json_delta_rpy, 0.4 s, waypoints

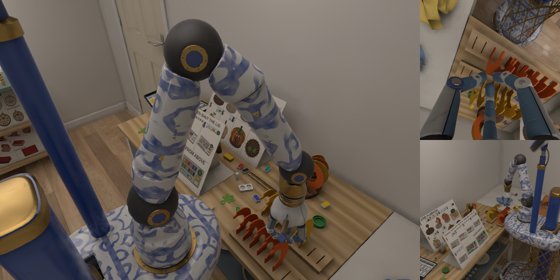R 335 -163 152, 1 0 -100, 0 100 0, 13, tips 0 -15 146, 13 7 147, -13 7 146. Base. Camera -58 -426 821, 44 67 -60, 80 -59 -6

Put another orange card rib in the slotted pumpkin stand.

{"arm": {"position": {"x": 4.7, "y": 2.1, "z": -41.9}, "rotation": {"roll": 0.0, "pitch": -0.5, "yaw": 0.5}, "grip": 0.13, "thumb": {"thumb_x": 0.0, "thumb_y": -3.0, "thumb_z": 0.0}, "index": {"index_x": 2.0, "index_y": 1.0, "index_z": 0.0}, "middle": {"middle_x": -3.0, "middle_y": 2.0, "middle_z": 0.0}}, "base": {"forward": 0.1, "left": 0.1, "turn_left": 0.0}}
